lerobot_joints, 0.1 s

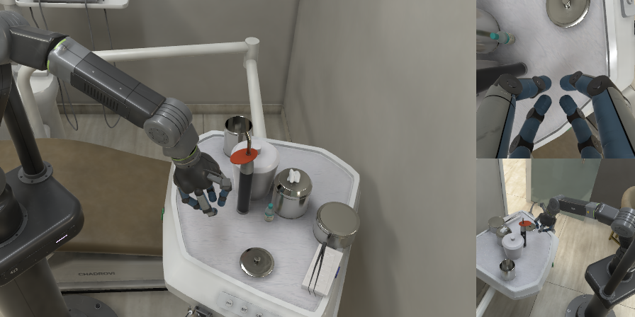R joints 86 -25 113 103 -146 -50 -31, 435 344 118, 26 23 -94, -65 -68 -35, 21, tips 0 -18 147, 18 0 147, 0 18 146, -18 0 147. Camera 887 -150 909, -44 57 -69, 75 66 5
{"j1.pos": 85.9, "j2.pos": -25.0, "j3.pos": 112.8, "j4.pos": 102.7, "j5.pos": -145.6, "j6.pos": -50.3, "j7.pos": -31.2, "grip.pos": 14, "thumb_x.pos": 0.0, "thumb_y.pos": -18.3, "thumb_z.pos": 146.7, "index_x.pos": 18.4, "index_y.pos": 0.1, "index_z.pos": 146.9, "middle_x.pos": -0.2, "middle_y.pos": 18.4, "middle_z.pos": 146.4, "ring_x.pos": -18.4, "ring_y.pos": -0.1, "ring_z.pos": 146.7}

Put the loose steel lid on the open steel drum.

{"j1.pos": 101.7, "j2.pos": -36.7, "j3.pos": 118.6, "j4.pos": 91.3, "j5.pos": -137.0, "j6.pos": -53.4, "j7.pos": -27.0, "grip.pos": 14, "thumb_x.pos": 0.0, "thumb_y.pos": -18.3, "thumb_z.pos": 146.7, "index_x.pos": 18.5, "index_y.pos": 0.1, "index_z.pos": 146.9, "middle_x.pos": 0.2, "middle_y.pos": 18.9, "middle_z.pos": 146.6, "ring_x.pos": -17.8, "ring_y.pos": -0.2, "ring_z.pos": 146.7}
